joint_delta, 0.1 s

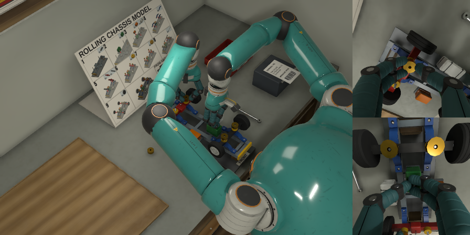R joints 119 54 -73 119 104 -89 -3, 390 -56 107, 0 0 -100, -8 100 0, 0, tips 0 -9 143, 12 4 143, -12 3 143. L joints 122 24 -73 66 -83 96 -78, 530 -72 117, 0 0 -100, -84 -55 -1, 11, tips 0 15 144, 12 -14 146, -12 -13 146. Torso joints 406. Base. Camera -257 808 1315, 46 -49 -74, -73 -68 -1

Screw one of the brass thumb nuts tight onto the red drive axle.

R494497496500494508500500t500505498i500502501m500502501 L495500511498493506218489t500476487i500522490m500518491 B500500500
